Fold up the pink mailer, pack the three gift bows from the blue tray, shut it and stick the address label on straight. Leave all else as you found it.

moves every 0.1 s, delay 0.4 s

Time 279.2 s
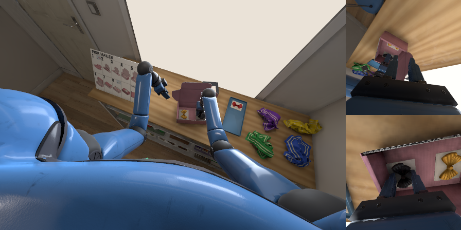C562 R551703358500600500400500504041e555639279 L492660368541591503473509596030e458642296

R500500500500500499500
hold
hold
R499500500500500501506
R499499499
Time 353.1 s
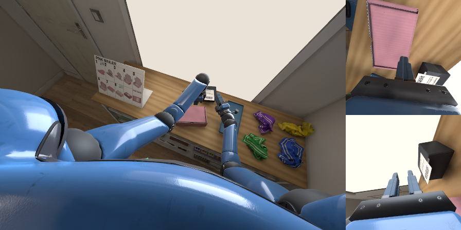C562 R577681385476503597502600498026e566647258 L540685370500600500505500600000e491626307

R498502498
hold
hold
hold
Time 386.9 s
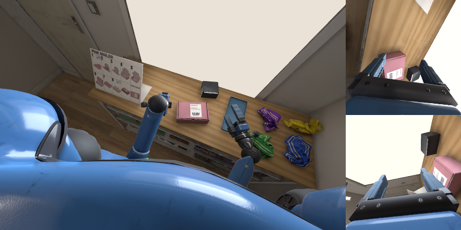C562 R577645334482505598499600495090e542647211 L491656350508584554513445582091e454651261

hold
hold
hold
hold
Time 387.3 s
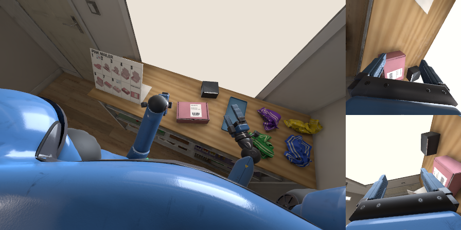C562 R577645334482505598499600495090e542647211 L491656350508584554513445582091e454651261

done
